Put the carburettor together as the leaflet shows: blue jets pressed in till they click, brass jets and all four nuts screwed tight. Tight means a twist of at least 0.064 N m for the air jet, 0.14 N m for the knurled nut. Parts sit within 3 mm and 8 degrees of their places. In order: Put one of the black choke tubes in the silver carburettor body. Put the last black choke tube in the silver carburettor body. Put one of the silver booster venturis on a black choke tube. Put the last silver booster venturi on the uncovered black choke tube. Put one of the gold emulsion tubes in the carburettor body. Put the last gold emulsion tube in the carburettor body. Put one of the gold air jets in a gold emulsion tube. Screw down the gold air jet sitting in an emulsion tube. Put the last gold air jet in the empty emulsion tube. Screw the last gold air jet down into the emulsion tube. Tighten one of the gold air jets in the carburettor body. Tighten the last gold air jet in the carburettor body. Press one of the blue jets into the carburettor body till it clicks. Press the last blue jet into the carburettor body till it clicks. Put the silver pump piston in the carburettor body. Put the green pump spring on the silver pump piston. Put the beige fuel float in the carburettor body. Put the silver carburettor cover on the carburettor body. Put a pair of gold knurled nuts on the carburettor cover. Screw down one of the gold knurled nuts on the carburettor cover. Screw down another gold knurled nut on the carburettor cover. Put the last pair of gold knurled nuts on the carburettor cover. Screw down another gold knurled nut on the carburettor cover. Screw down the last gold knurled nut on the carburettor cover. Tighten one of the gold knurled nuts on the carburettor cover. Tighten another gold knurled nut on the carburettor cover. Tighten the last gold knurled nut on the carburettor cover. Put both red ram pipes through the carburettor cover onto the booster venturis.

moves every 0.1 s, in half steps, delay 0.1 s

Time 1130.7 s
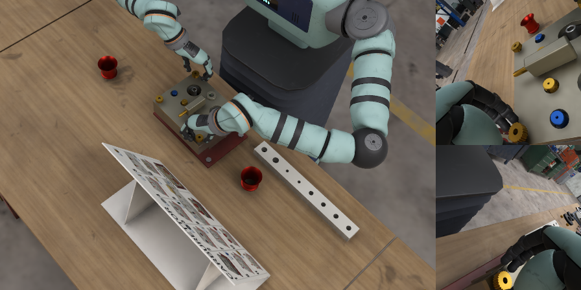C559 R509803485500600501591500458034t513516605i517563605m504562605e457787552 L513803434500600500596500470022t513479604i517445605m503444605e605764409

Lt500496500i500504500m500505500
Lt500496500i500501500m500505500
Lt500501500i500499500m500505500
Lm500505500
Lm500505500
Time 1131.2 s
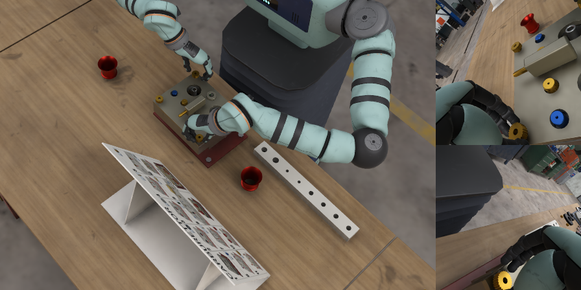C559 R510803485500600501591500458034t513516605i517563605m504562605e457787552 L513803434499600500596500471016t513477605i517446606m503451606e605764409

Lt500494499i500504499m500501499
Lt501488497i500508498m501502498
hold
Lt501489497i500507498m500503498
Lt501487497i499508497m500504498
Lt501485496i499510497m500505498
hold
L502496502500502500500
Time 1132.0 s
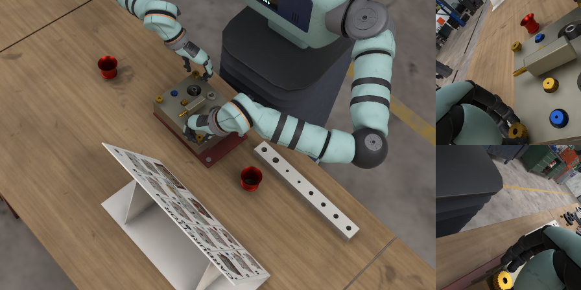C559 R510803485500600501591500458034t513516605i517563605m504562605e457787552 L513803434500600500596500471012t513475604i518448605m503453605e605764409

L502496502500508500500
L500496504500512500500
L500496504500510500500
Lt501485495i500510496
Lt502482494i499512496
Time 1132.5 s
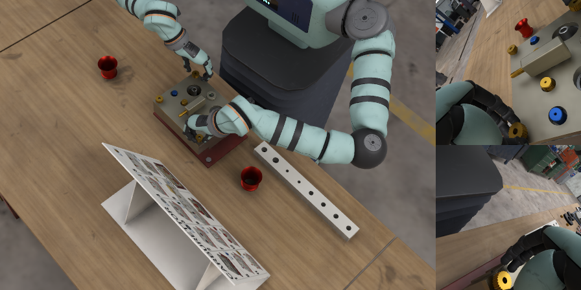C559 R510803485500600501591500458034t513516605i517563605m504562605e457787552 L513803434500600500593500464011t513475604i518449605m503454605e604764409

Lt502480493i499513495m501505497
Lt502479492i499513495
L502496504500508500500
L503496506500514500500
L503496506500510500500
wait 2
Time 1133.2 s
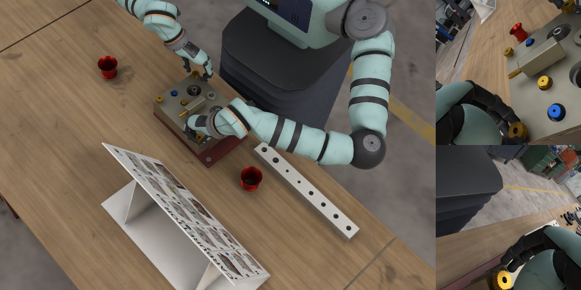C559 R509803485500600501591500458034t513516605i517563605m504562605e457787552 L513803434500600500591500458010t512473604i518448605m504454604e604764409

L503496508500508500500
L503496508500516500500
Lt504481493i499514494m500505498
L503494508500504500500
hold
